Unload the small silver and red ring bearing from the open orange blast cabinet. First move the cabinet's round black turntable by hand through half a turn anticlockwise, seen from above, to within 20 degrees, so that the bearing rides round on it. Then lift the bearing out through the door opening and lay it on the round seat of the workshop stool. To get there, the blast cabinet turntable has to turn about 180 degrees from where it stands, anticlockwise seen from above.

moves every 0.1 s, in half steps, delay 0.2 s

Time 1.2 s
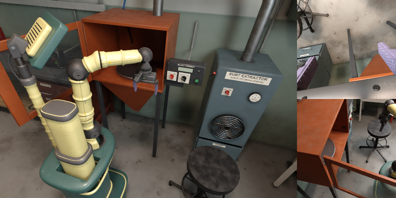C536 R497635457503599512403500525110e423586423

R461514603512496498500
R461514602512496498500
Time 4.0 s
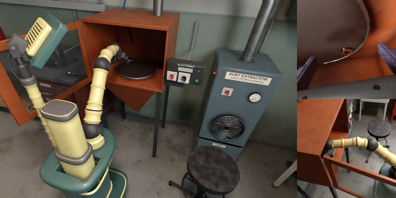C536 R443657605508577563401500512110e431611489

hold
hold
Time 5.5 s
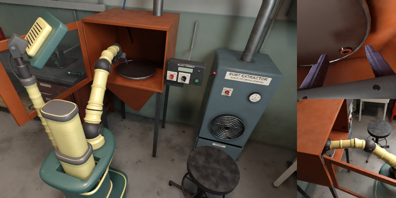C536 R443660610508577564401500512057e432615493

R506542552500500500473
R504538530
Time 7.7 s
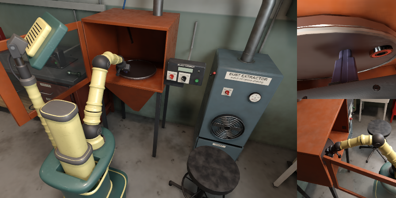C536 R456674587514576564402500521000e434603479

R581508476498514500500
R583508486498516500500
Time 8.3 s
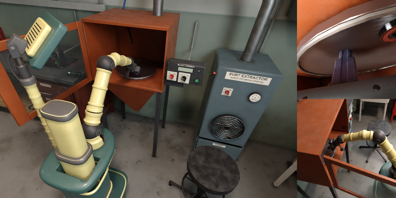C536 R481674581523576561407499536000e441603476

R571508537498508500500
R566508546498508500500
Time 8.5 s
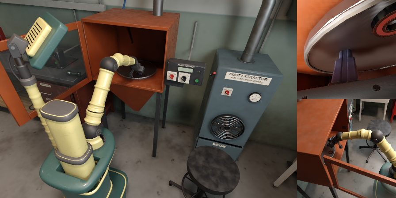C536 R489674583525576560408499540000e445606478

R557508552
R550508559500504500500
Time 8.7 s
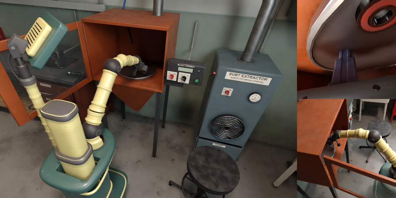C536 R495674586526576559409499541000e449610482

R540508559
R529508551
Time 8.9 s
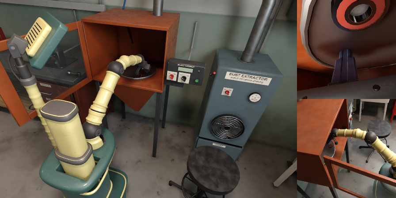C536 R502674593528577558410500543000e452616488

R518508539
R511508526
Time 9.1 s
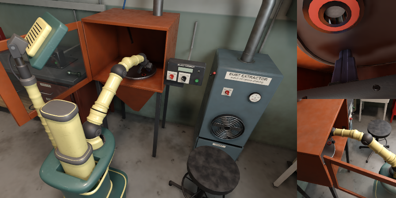C536 R506674600528576558410500544000e455624493

R507508513
hold
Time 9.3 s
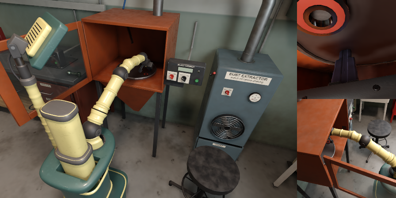C536 R507674603528576558410500544000e457630498

hold
R502492502
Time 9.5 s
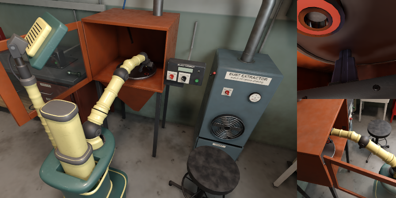C536 R508674604528576558410500544000e458633499

R502476498498498500540
R498458488498494498540
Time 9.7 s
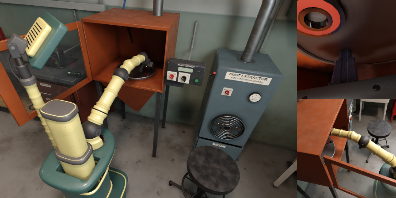C536 R508674604528576558410500544000e458633499

R496452478498488498540
R495466476496478501540
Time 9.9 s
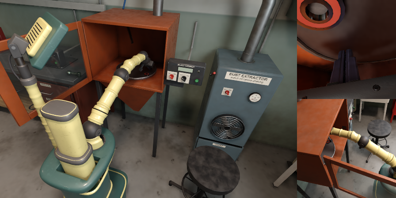C536 R508671604527577558410500543012e458634499

R493486475494470501525
R492494471494466501500
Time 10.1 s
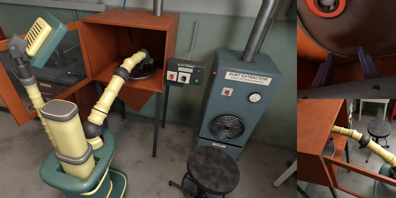C536 R507667602526577558408501540041e459631498

R489496467494464499500
R491496467494464499500
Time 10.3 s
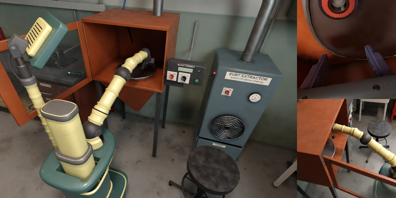C536 R506665599517579559403501526066e461629495

R491498465494466501500
R491500463492466502500
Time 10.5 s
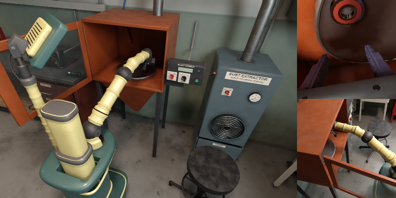C536 R505664595509580559401502512066e464627491

R491500463492466502500
R491500463494464501500
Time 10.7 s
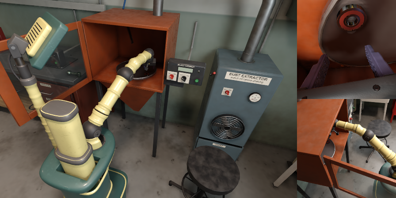C536 R505664592503581559400502502066e467626489

R493500463494466499500
R493500467494470499500
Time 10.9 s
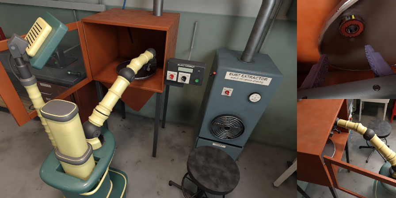C536 R503664587493583555401502486066e469626487

R492500471494474501500
R496502478494480501500
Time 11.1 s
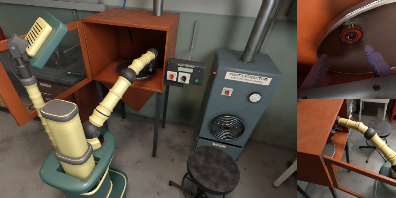C536 R503664583487584552404502473066e472626485

R497500486496486501500
R497500495
